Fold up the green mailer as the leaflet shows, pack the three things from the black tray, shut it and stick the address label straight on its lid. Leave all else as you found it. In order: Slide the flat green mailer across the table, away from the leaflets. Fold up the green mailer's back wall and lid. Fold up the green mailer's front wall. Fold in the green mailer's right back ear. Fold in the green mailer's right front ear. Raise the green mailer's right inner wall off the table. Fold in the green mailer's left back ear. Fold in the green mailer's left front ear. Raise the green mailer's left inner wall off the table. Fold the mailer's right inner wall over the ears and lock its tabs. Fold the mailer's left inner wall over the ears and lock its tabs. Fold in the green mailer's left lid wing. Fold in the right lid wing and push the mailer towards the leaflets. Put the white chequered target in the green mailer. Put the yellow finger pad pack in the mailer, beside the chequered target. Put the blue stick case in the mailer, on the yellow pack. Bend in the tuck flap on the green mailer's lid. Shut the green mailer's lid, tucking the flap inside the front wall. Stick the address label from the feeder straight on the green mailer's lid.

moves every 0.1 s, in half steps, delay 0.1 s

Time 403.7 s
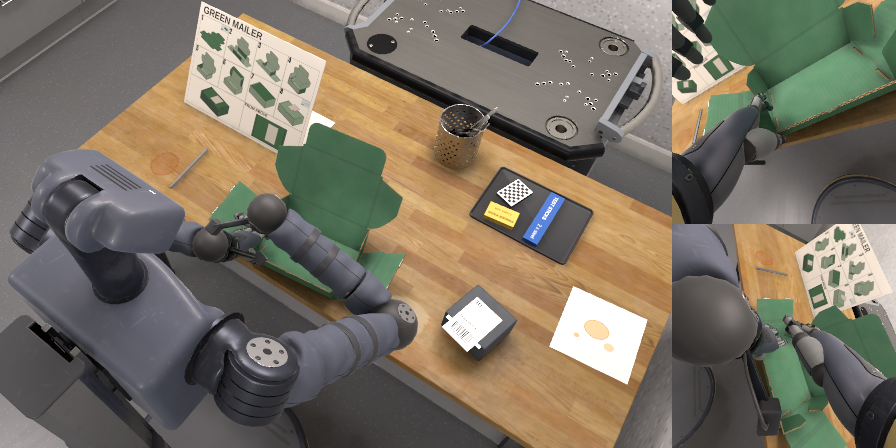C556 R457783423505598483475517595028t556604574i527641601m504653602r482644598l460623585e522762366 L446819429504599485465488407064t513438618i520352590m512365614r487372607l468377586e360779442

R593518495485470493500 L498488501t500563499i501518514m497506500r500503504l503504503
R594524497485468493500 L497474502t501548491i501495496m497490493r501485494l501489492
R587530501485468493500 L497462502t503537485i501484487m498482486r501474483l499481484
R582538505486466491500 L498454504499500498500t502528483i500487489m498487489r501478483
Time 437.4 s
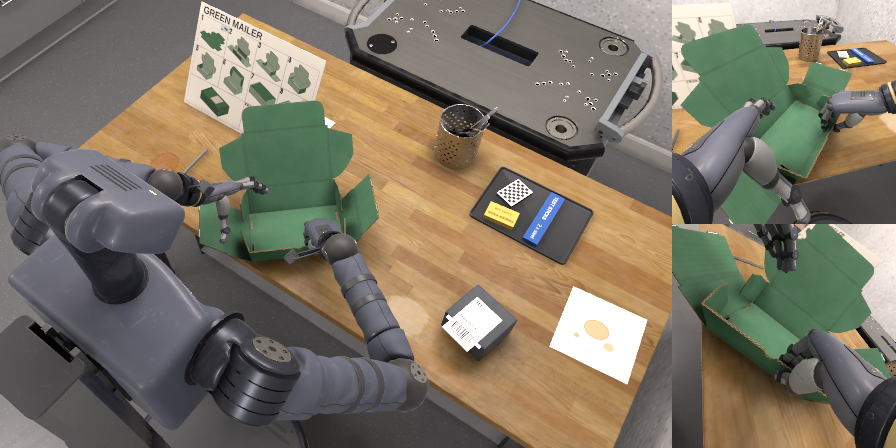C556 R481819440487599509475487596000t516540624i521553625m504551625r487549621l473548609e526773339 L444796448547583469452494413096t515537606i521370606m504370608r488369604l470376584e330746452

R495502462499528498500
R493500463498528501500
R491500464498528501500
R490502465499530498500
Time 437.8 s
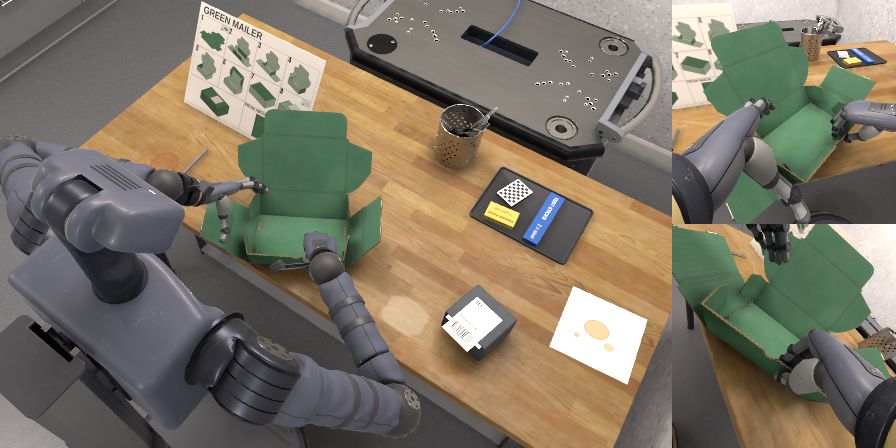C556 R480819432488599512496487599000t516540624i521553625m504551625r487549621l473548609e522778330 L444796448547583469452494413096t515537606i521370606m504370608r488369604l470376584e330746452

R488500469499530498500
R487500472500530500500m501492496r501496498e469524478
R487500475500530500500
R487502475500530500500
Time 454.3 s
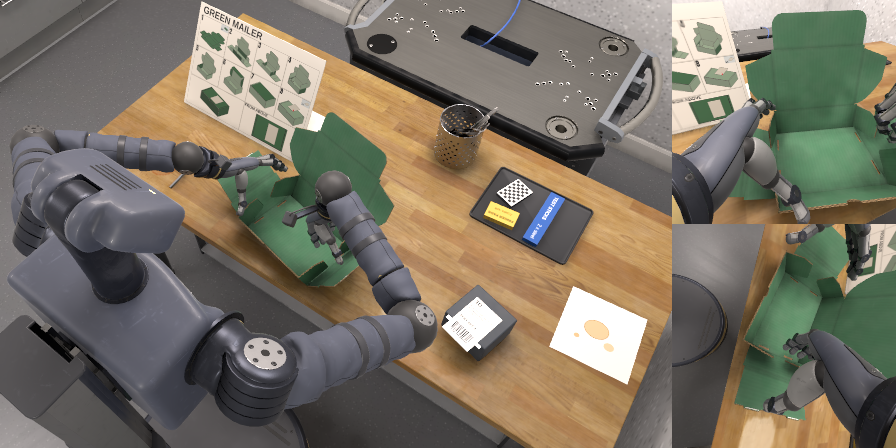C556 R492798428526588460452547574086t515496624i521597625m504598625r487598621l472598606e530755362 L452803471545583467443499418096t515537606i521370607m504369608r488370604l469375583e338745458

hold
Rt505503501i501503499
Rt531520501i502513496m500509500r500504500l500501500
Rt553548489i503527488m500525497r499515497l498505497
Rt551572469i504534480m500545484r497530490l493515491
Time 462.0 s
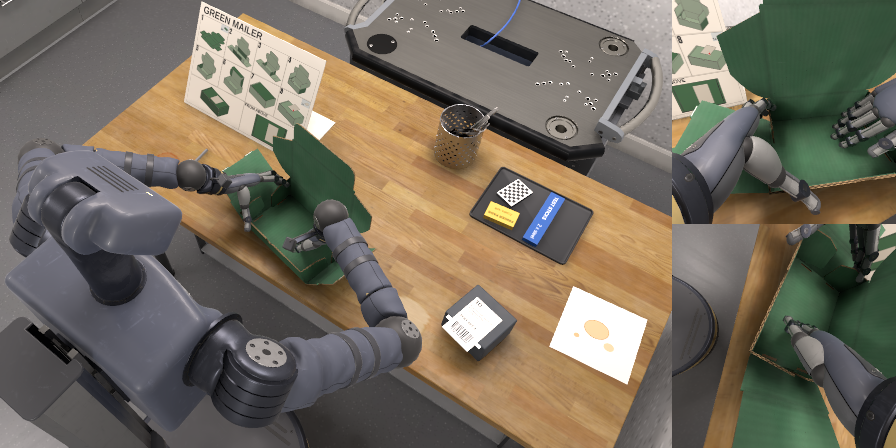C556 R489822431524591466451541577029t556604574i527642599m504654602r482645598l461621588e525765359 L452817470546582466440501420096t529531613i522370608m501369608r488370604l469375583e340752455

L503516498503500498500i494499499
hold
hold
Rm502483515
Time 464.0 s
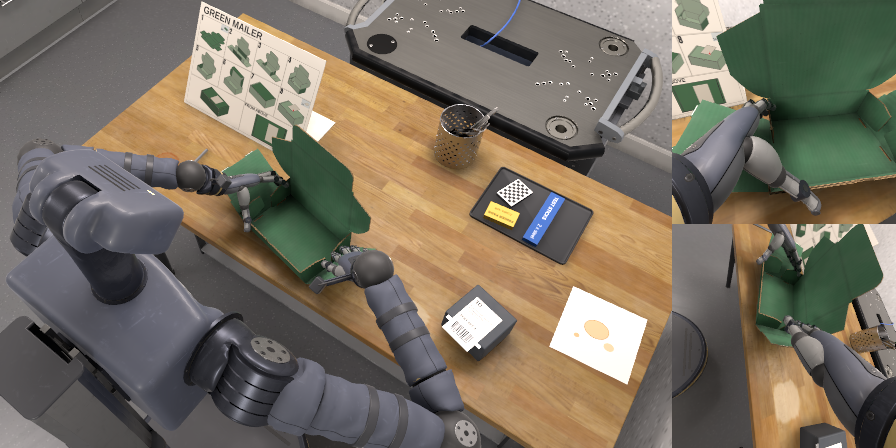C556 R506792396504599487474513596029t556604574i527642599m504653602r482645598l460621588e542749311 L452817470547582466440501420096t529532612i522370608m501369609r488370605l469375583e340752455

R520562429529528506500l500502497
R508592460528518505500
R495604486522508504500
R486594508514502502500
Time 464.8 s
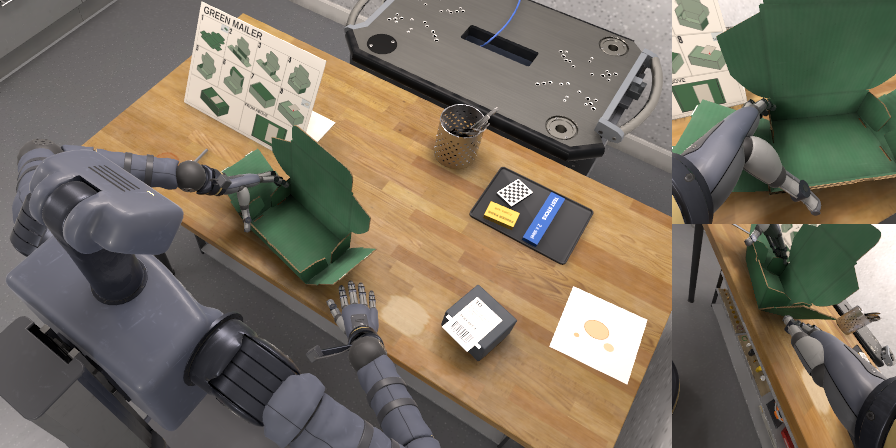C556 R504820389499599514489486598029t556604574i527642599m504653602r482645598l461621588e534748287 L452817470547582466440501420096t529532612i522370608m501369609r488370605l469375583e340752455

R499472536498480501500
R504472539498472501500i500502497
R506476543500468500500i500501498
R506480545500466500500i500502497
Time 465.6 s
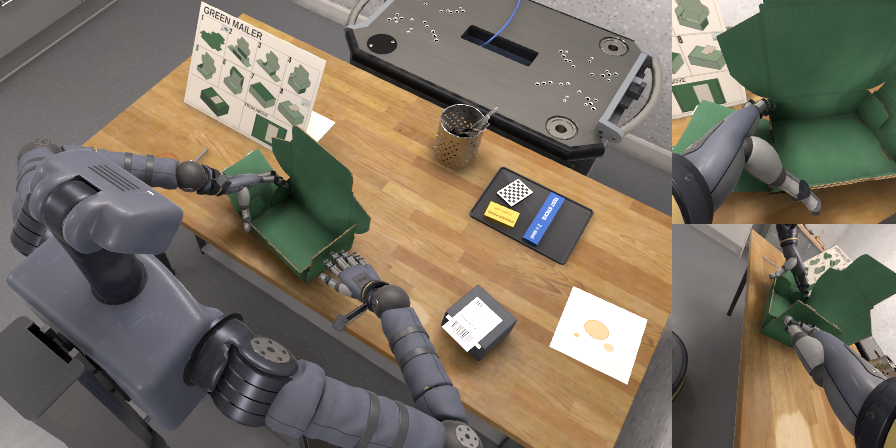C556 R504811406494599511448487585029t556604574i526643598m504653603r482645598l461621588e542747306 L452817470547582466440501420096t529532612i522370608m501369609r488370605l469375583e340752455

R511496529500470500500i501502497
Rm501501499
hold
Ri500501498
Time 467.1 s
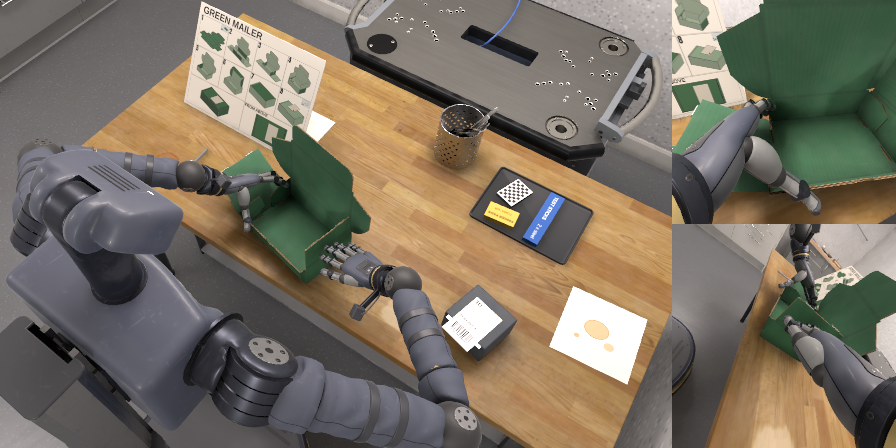C556 R505810411492599510435487575029t556603575i527641600m505653602r482645598l460621588e543749314 L452817470547582466440501420096t529532612i522370608m501369609r488370605l469375583e340752455

Rt499425543i496474519m500470519r503482515l505494506
Rt456411539i497474516m500468515r504469519l507492508
Rt445430520m500474509l508491507
Rt460461504i499490505m500485504r502483507l505494505
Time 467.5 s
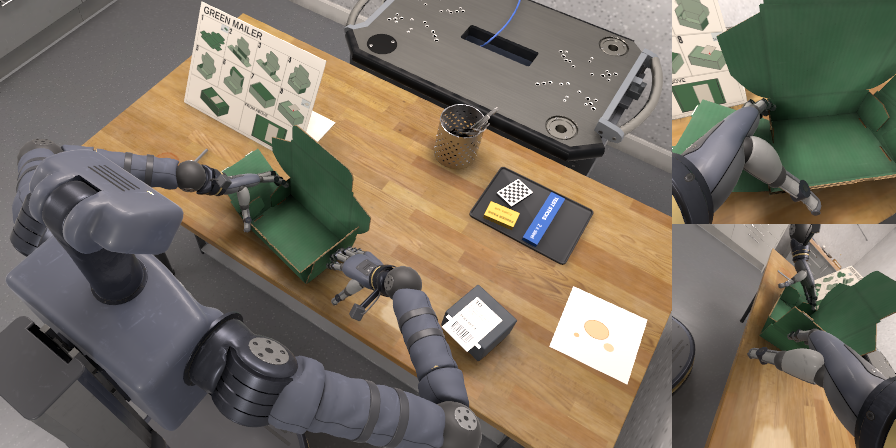C556 R505810411492599510435487575076t561529620i522616620m504623622r485624614l466613596e543749314 L452817470547582466440501420096t529532612i522370608m501369609r488370605l469375583e340752455

Rt483482497m500491502
Rt490493498m500496500l502496503
Rt493501500i500499501m500497500r500498500
R503504508506498508500t495504501i500492501m500495500r500494500l501495503
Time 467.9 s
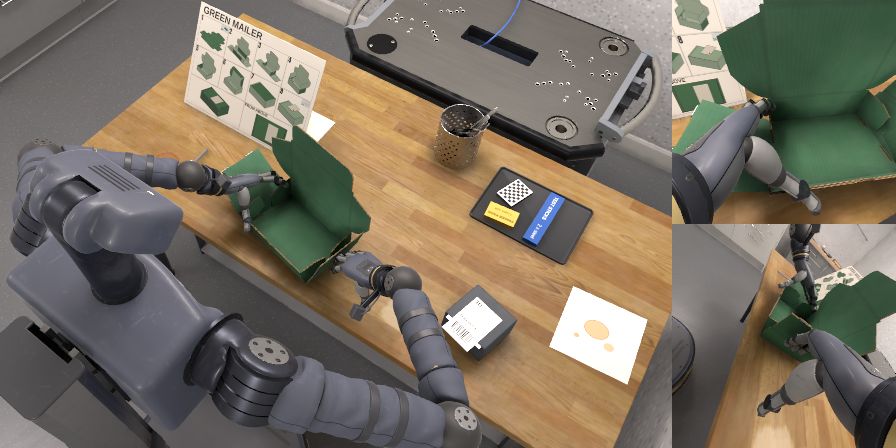C556 R505810411492599510435487575096t520488623i521605624m504607626r487608621l471606601e543749314 L452817470547582466440501420096t529532612i522370608m501369609r488370605l469375583e340752455

R506506515518494519500m500495500
R505508521526494523500t500506500r500494500l500497502
R504506519528498525500m500496500r500495500l500497502
R500504520526500526500t500501500i500499500m500500499l500497502
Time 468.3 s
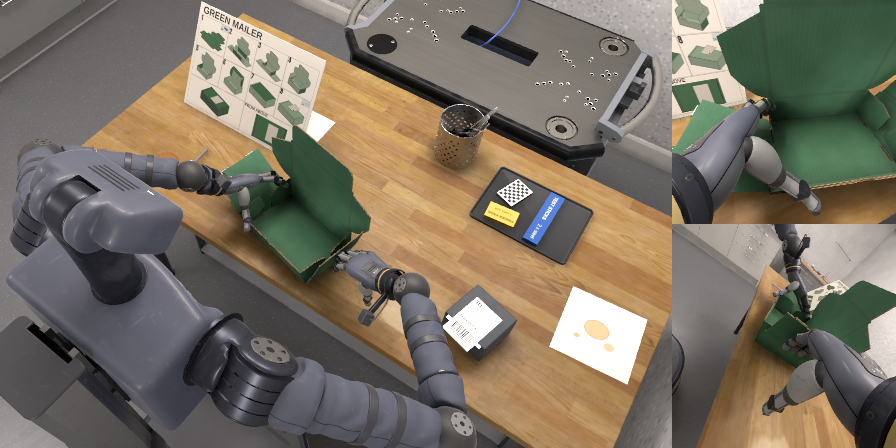C556 R505811414481596521435472570091t515494625i521597625m504601626r487601621l472601604e541753313 L452817470547582466440501420096t529532612i522370608m501369609r488370605l469375583e340752455

R496502522526500526500t500506501i500496501m500497500
R495502524528500525500t500501500i499500500e470546499
R495502524528500525500t500500499i500501500
R495502524526502523500
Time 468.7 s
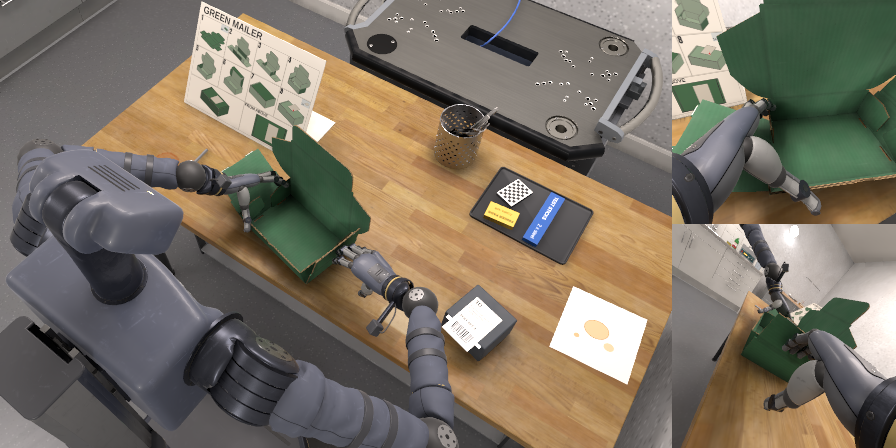C556 R504811419463584539443446562082t515499625i521595626m504598625r487598621l472597606e535763311 L452817470547582466440501420096t529532612i522370608m501369609r488370605l469375583e340752455

R492502526525502524500t500498500i500501500
R490500527521500519500
R488498528514500512500
R491498521507500507500
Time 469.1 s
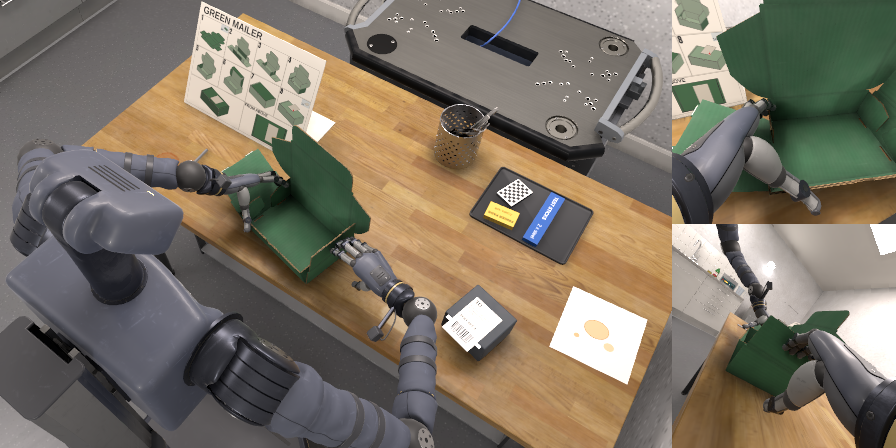C556 R502810424451568554454427550086t515496624i521597626m504597626r487598621l472597606e526773315 L452817470547582466440501420096t529532612i522370608m501369609r488370605l469375583e340752455

R498500511i500501500
hold
R501502502
hold
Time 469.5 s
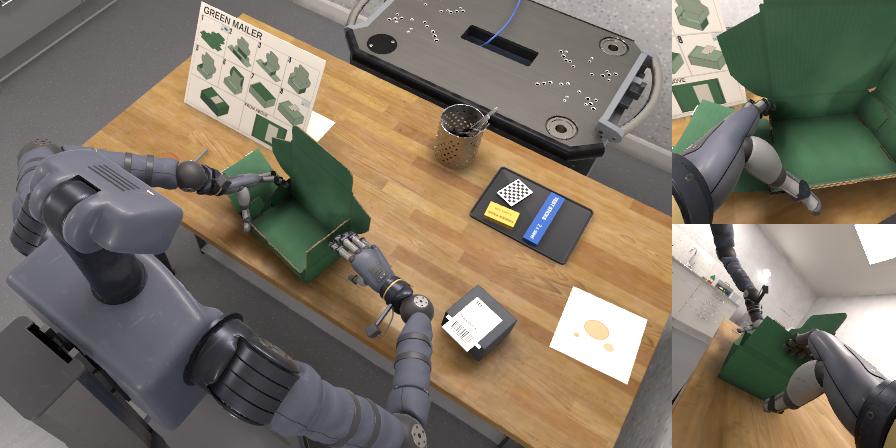C556 R500809427449565557456424548086t515496624i521597626m504597626r487598621l472597606e524776317 L452817470547582466440501420096t529532612i522370608m501369609r488370605l469375583e340752455

L506516501
L508518504504500495500
L507520503505500494500
L504522499506500495500
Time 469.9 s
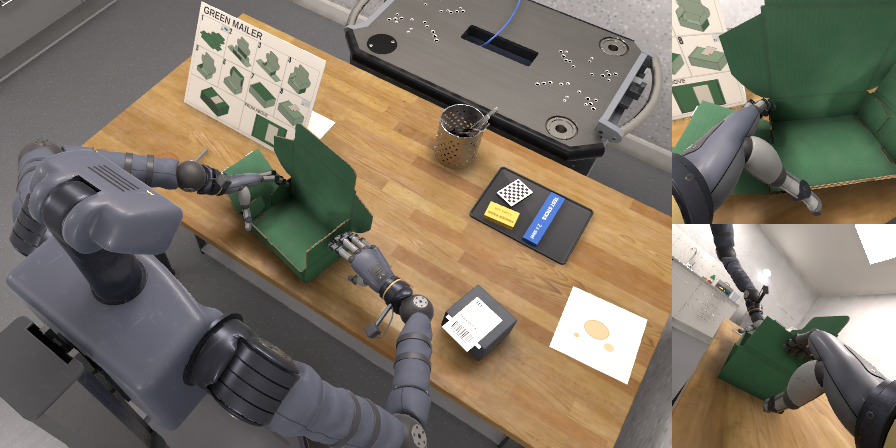C556 R500809427449565556456424548086t515496624i521597626m504597626r487598621l472597606e524776317 L452817470548581467441502420096t530532612i522370608m501370609r488370605l469375583e340752455

L503524498508500494500t493497503
L501524494510500493500
L499526491510500493500
L500526490510500493500
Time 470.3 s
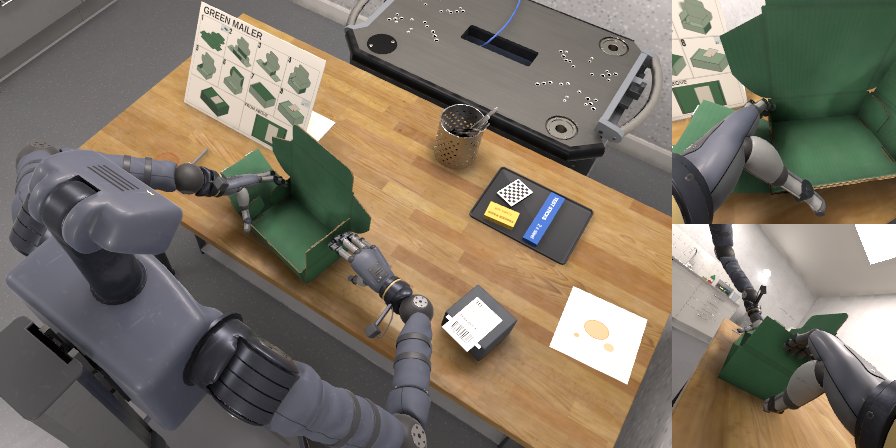C556 R500809427449565556456424548086t515496624i521597626m504597626r487598621l472597606e524776317 L451818470550581468440505420096t534533611i521370608m501370609r488370605l469375583e339753454

Ri500500499 L503526493
hold
L509524499506498495500
hold
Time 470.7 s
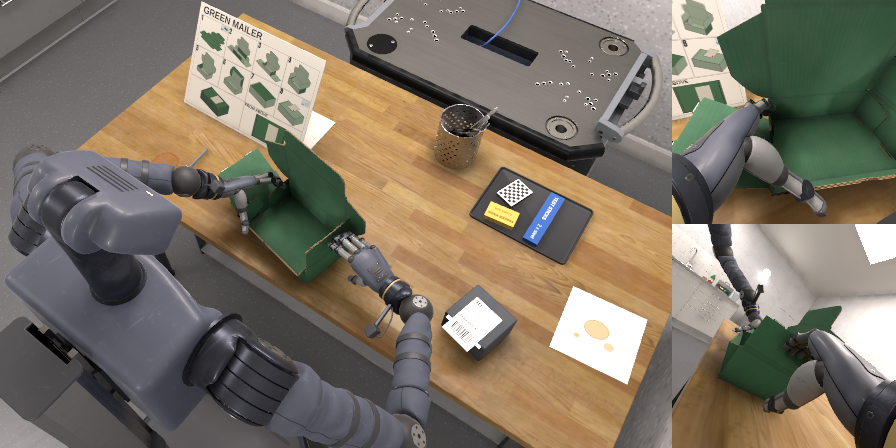C556 R500809427449565556456424548086t515496624i521597625m504597626r487598621l472597606e524776317 L451818469551580469440507420096t535534610i521370608m501369609r488370605l469375583e338754453

Ri500500501
L507522500
L510520503504498499500
Ri500501500 L512518506501498502500
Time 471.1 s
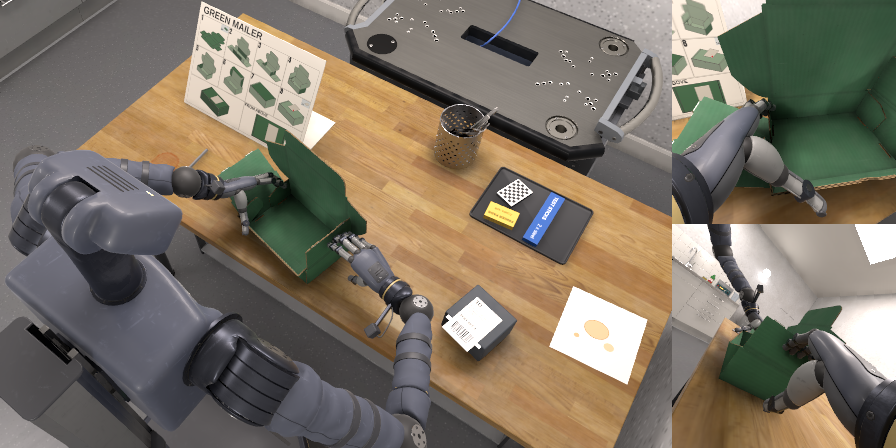C556 R500809427449565556456424548086t515496624i521597626m504597626r487598621l472597606e524776317 L451818469551580469440507420096t535534610i521370608m501369609r488370604l469375583e338754452

L512514503501498504500
L510512503501500504500
L504510502498500504500
L503510500498500504500t493497503
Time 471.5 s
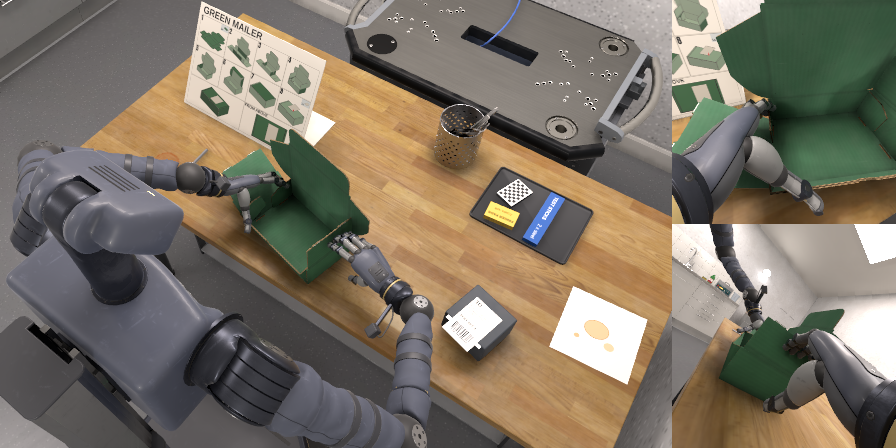C556 R500809427449565556456424548086t515496624i521597626m504597626r487598621l472597606e524776317 L452818469547582467440502420096t532532612i521371608m501370609r488370605l469375583e340753455

L503508500496500505500
L501506502495500506500
L500506500494500505500t497499501
L499506498494500505500e507488510
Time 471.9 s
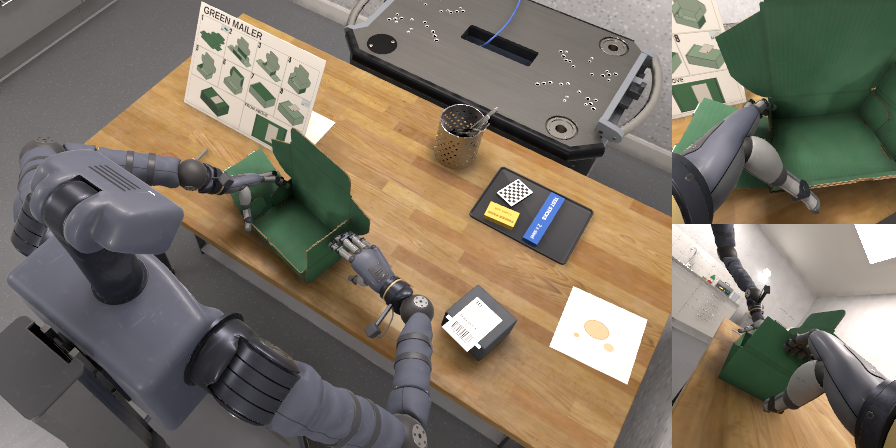C556 R500809427449565556456424548086t515496624i521597626m504597626r487598621l472597606e524776317 L452817470545583465440499420096t527531614i522370608m502369608r488370604l469375584e341752456

hold
L500506497494502505500
Lt497499501
L500506497m505505503
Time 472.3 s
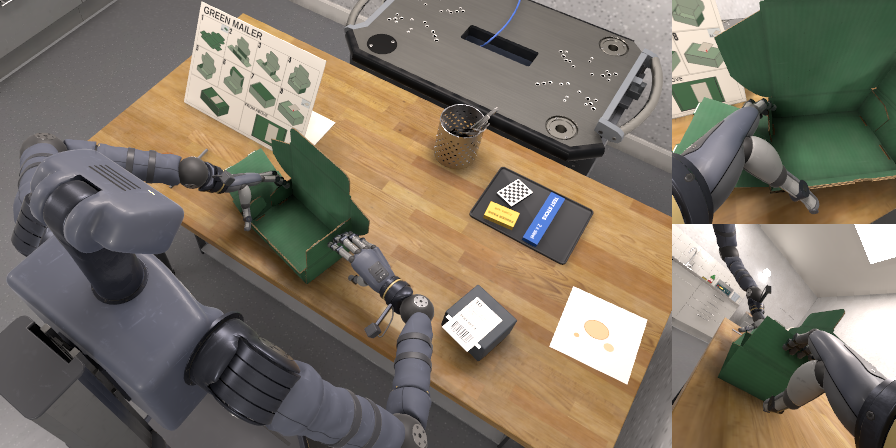C556 R500809427449565556456424548086t515496624i521597626m504597626r487598621l472597606e524776317 L452817470543583464440496420096t526530614i522370608m502369608r488370604l469375584e341750457

hold
Ri500500499 Lt497498501
Lt490490506
Lt490486507
Lt492490505
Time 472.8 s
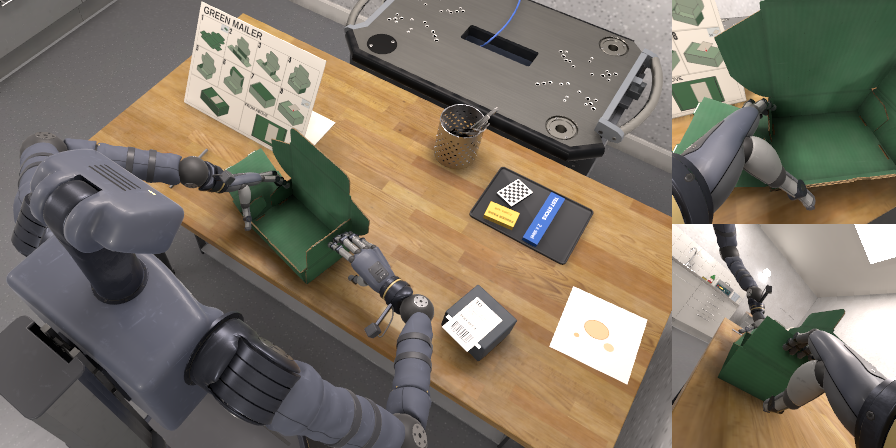C556 R500809427449565556456424548086t515496624i521597625m504597626r487598621l472597606e524776317 L452817469543583464440496420096t521523619i522370608m502368608r488370604l469375584e341750457

Ri500500501 Lt497499500i493499498m506506503
Lt499500500i493498498
Lm506505503
Lt499498501i494498498
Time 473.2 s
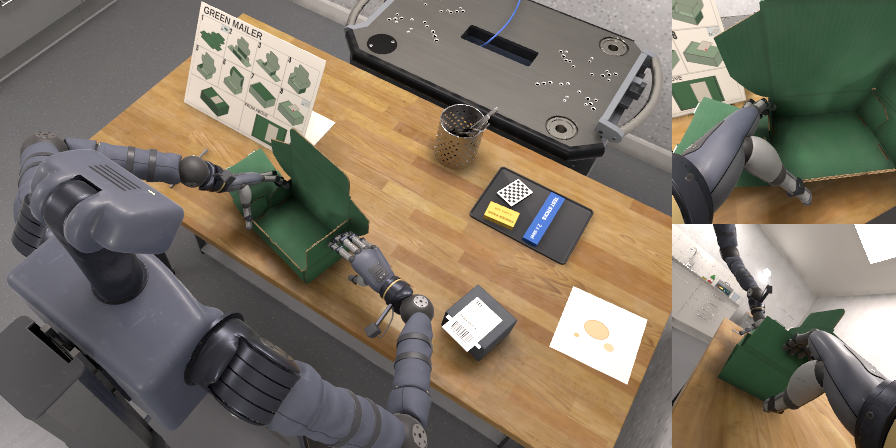C556 R500809427449565556456424548086t515496624i521597626m504597626r487598621l472597606e524776317 L452817469543583463440495420096t519522619i522370608m502368608r488370604l469375584e342749457

hold
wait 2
R490500517500502500500t500505500i500497500m500496500r500494500l500495502
R479498530500504500500
R475500533t500504500i500497500m500496500r500494500l500495502e496506522
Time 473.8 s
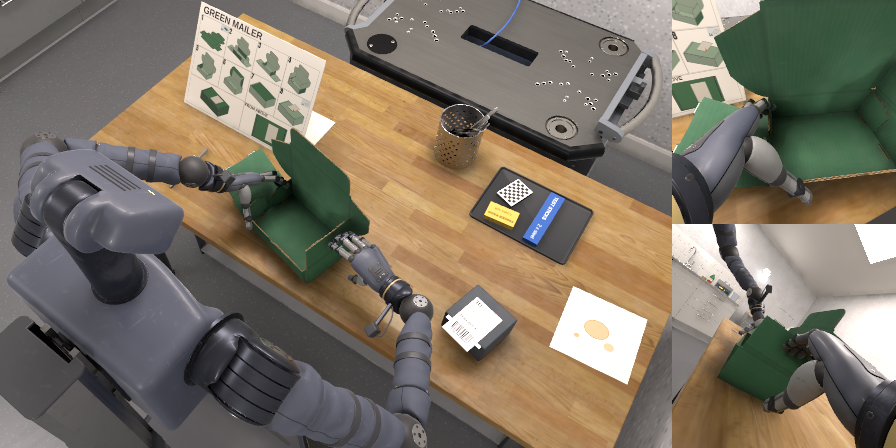C556 R500809428449565557457424548084t515497625i521596626m504596626r487596621l472595607e524776318 L452817469543583463440495420096t520522619i522370608m502368608r488370604l469375584e342749457

R476504532t500504500i500497500m500496500r500494500l500494501e498504524
R478508528496500498500t500504500m500495500r500494500
R482510523494500495500t500504500i500498500m500495500r500494500l500496500
R485512521493500493500t500504500i500497499m500495500r500494500l500497500
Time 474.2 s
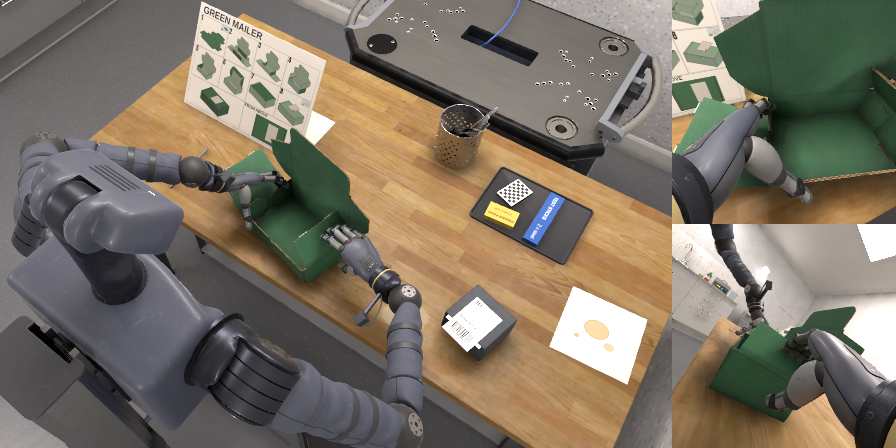C556 R495809434450565557457424549072t515503625i521591626m504588625r487588621l473586610e523777322 L452817469543583463440495420096t520522619i522370607m502368608r488370604l469375584e342749457

R486512518493500493500t500504500m500495500r500495500l500496500
R487512517490500493500t500504500i500496500m499495501r500495500l500496500
R491512514489500491500t500504500i500494500m499496501r500495500l500497500
R491512511487500489500t500504500i500494500m500496500r500495500l500497500
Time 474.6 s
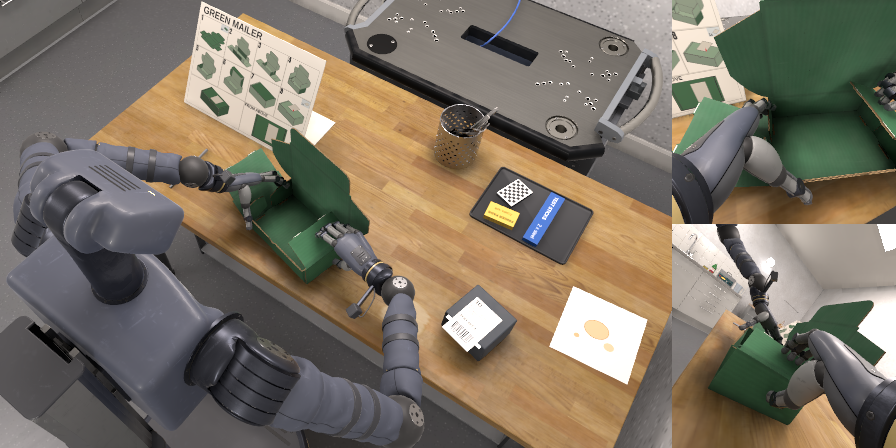C556 R492812438453571553453429553062t515508625i521588625m504581625r487581621l473581610e524776326 L452817469543583463440495420096t520522619i522370607m502368608r488370604l469375584e342749457

R494510509485500486500t500504500i500495500m500500501r500495500l500497500
R497512510481500484500t500505500i500495500m500501500r500495500l500497500
R498514511476500480500i500495500r500495500l500497500
R497514512472500475500t499500500i500495500r500500501l500496500e544438544
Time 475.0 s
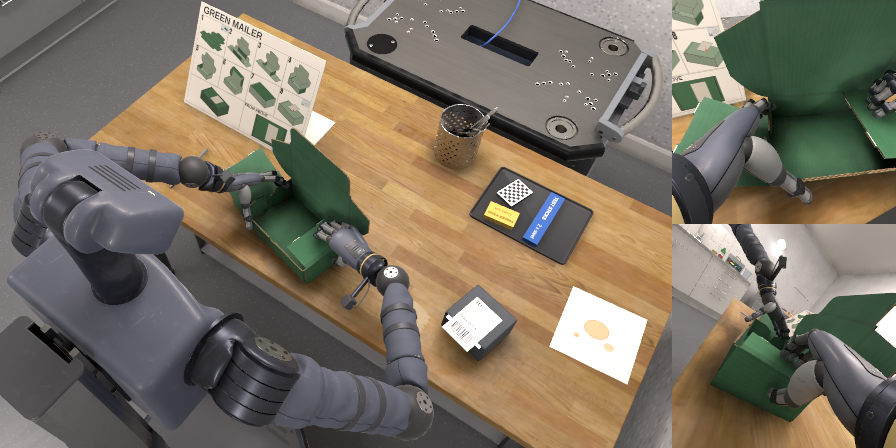C556 R490814439460580545447440560053t515513625i521580625m504580625r487575621l472577610e529771329 L452817469543583463440495420096t519522620i522370607m502368608r488370604l469375584e342749457

R495514511470500472500t500499500i500495500r500501500l500496500
R497514507468500473500t500502500i500501500r500499500l500501500
R498516504468500473500t500509499i500498500m500498500
R500518503470500475500r500499500
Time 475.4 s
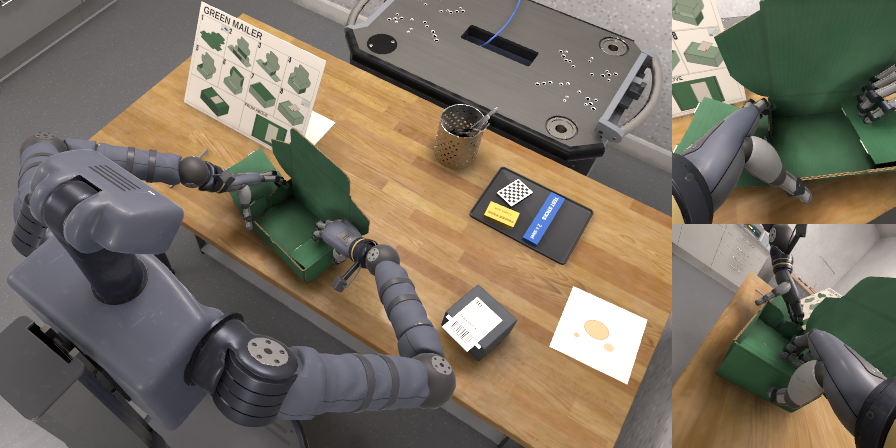C556 R490817440477594526438466570050t515513625i521576625m504580625r487574621l472574610e537757340 L452817469543583464440496420096t519521620i522370607m503368608r488370604l469375584e341750457

R501518502474502477500t500507499i500495500m500497500l500499500
R501516502476502480500t500505500i500495500m500497500r500499500l500497500 Lt500499500
R500516500477500482500t500504500i500495500m500497500r500498500
R502518499481500484500t500504500i500495500m500497500r500499500l500497500e494476539
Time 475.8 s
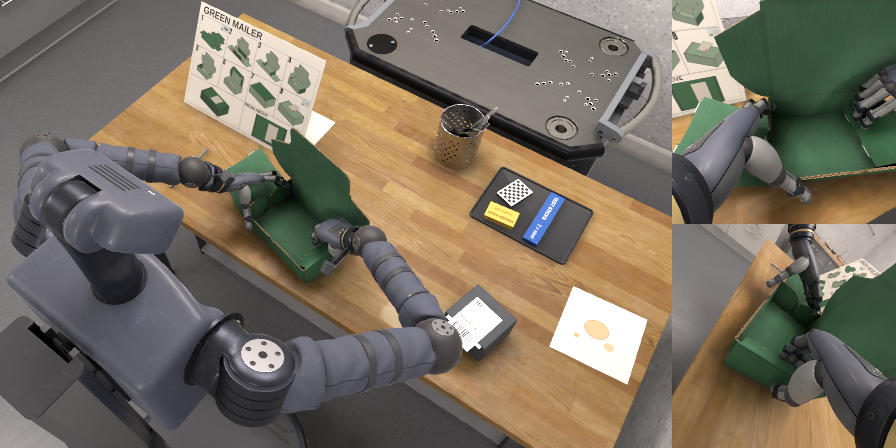C556 R491820440494600507434491575040t515521624i521574625m504577625r488573621l472574610e539748351 L452817469543583464440496420096t519521620i522370607m503368608r488370604l469375584e341750457

R503516498485500486500t500504500i500495500m500497500l500497500e494484529
R506514495t500504499i500496499m500497499r500499500l500497500e495498514
R506512495t500504499i500496499m500497500l500497500
R508512494t500504499i500496499m500497500l500497500
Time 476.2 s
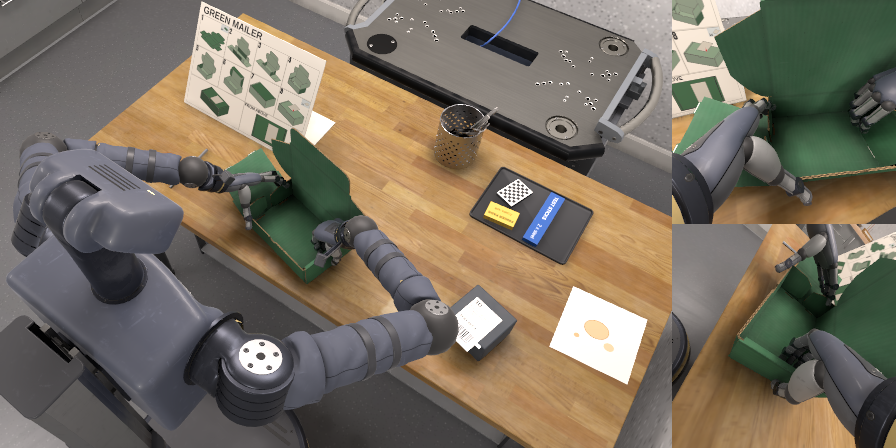C556 R491823439504600496434506575031t515526624i521570625m504573625r488572621l472571610e538745357 L452817469543583464440496420096t520522619i522370607m503368608r488370604l469375584e341750457

R506510495502500503500t500502500
R505508496t500502500
Rt500502500i500496500m500499500r500499500
R501500502t500503500i500495500m500498500 L501500502500500500500
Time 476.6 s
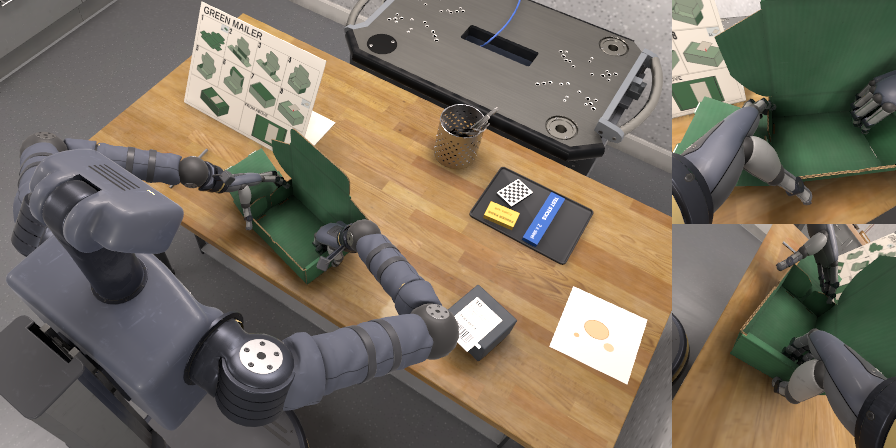C556 R492825438502600497434504575027t515529623i521569625m504571625r488571621l472568610e538746356 L452817469543583463440496420096t520522619i522370607m503368608r488370604l469375584e342750457

Rt500504499i500494499
Rt500507498i499492498m500496499r500499500l501498500
R502502499t501509498i499492498
Ri499492498m500496499r500499500l500498500
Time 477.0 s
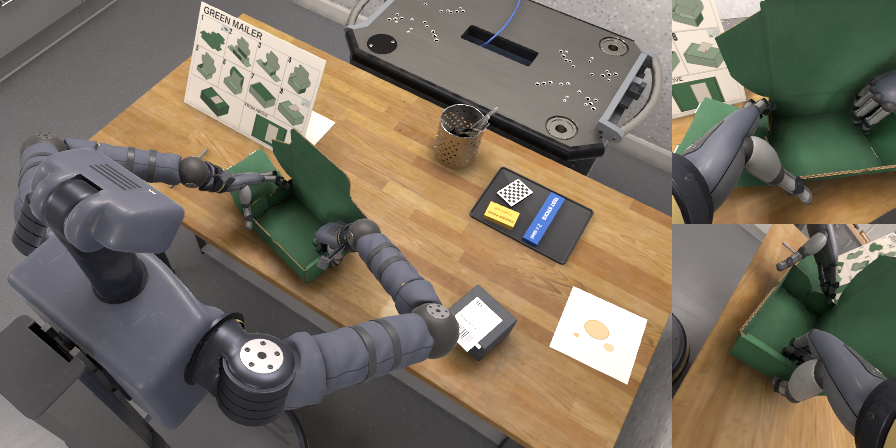C556 R492824439502600497434504575025t515529623i521568625m504570625r488570621l472567610e538746356 L452817469543583464440496420096t520522619i522370608m503368609r488370604l469375584e341750457

Rt501510497i500491498r500499500 L500502500
R502504496504500502500t501511497i500490498m500496499r500498500 L500504497
R505506494505500504500t501513496i500489498 L500506497498500501500
R507508493504500502500t501513496m500495499 L500506497497500502500
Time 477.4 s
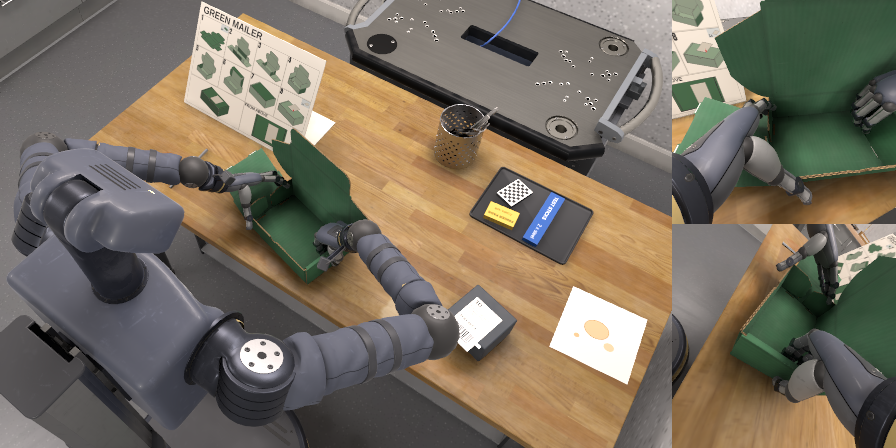C556 R492824438501600498434502575023t515531623i521568625m504569625r488569621l472565610e538746355 L452817469543583464440496420096t520522619i522370608m503368609r488370604l469375584e341750457

R504508495501500502500t501514496i499487497r500497499
hold
Rt502515495i499486496m500494498
L499506498
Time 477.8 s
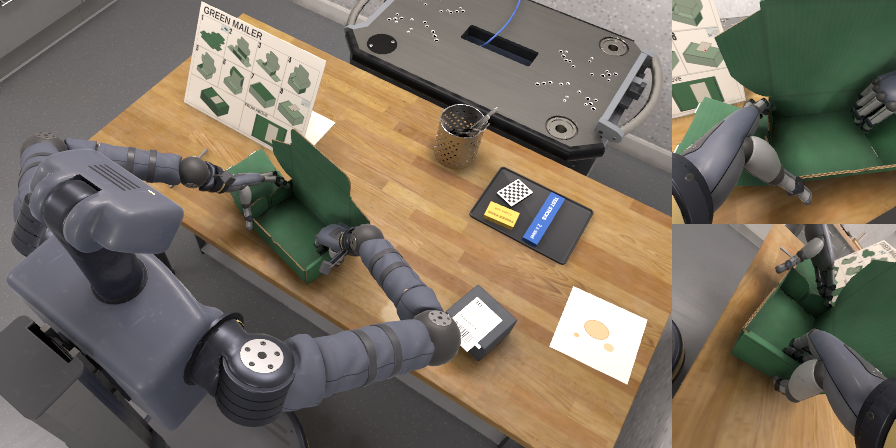C556 R492825438500600501434499575022t515532623i521568625m504569625r487568621l472565610e538747353 L452817469542583464440496420096t520521619i522370608m503368608r488370604l470375584e342750457

Rt502517494i500485496m501494498
Rt502518494
Rt502519493i500484495m501493498
hold
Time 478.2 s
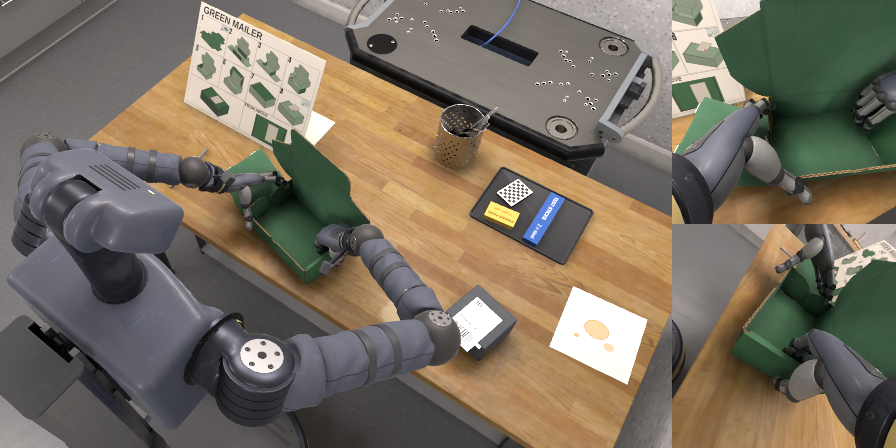C556 R493825438500600501434499575021t515532623i521568625m504569625r487568621l472565610e538747353 L452817469542583464440496420096t520521619i523370608m503368608r488370604l470375584e342750457

Rt503522492i499483495m500492498r500497500l500498500 Li495499499m503505503
L499496498t500499500i498499499m502502501
Rt503523491i499483495m500493498r500497500 L499484498t500501500i500500499m500499500
Rt503523491i499483495m500493498r500497499l500498500 L495466494t500503499i500498498m500499499l499499498
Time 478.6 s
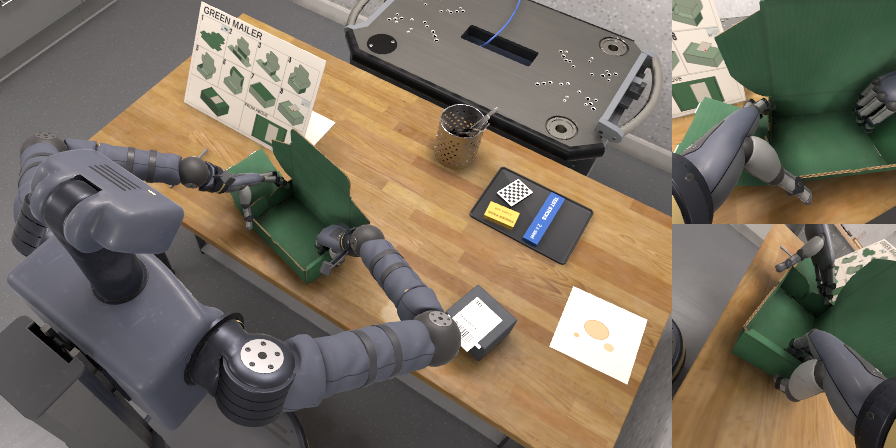C556 R493825438500600500434500575015t516535622i521564625m504565624r487566621l472564610e538747353 L452817469542583464440495420096t519521619i522370608m503368608r488370604l470376584e341749457

Rt503524490i499484495r500497499 L487448489t500505498
L485442486t500505497
Rt502519492i499485495m500495499l501497500 L485444486t499508494i499500500m501501500l500498498
R498502501i499484494m500494498r500499500 L489464491t498512488i499501501m501502500
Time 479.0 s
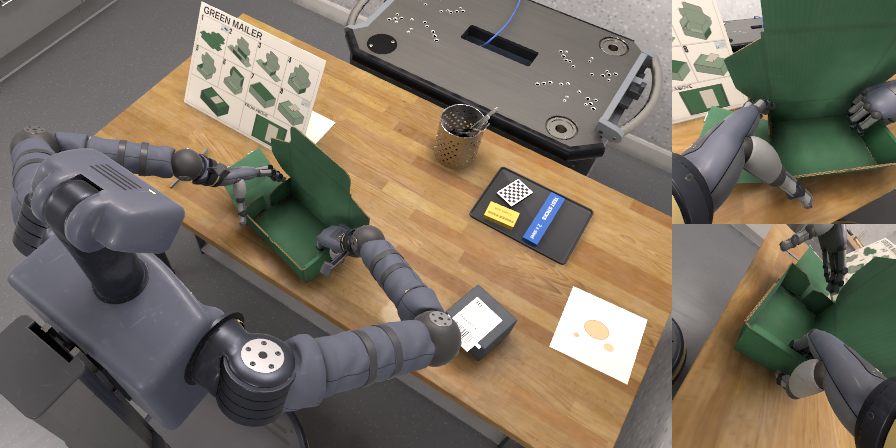C556 R493825437500600500434500575005t516541621i521560624m504561623r487562620l472562610e538747353 L450807467542583463440495420096t519526617i522368606m503367607r488370604l469376585e337745457

L495486496i499502501
Rt503521491i500483494m500493498l500497499 Lt496505494
Lt497501498
Lm500501501
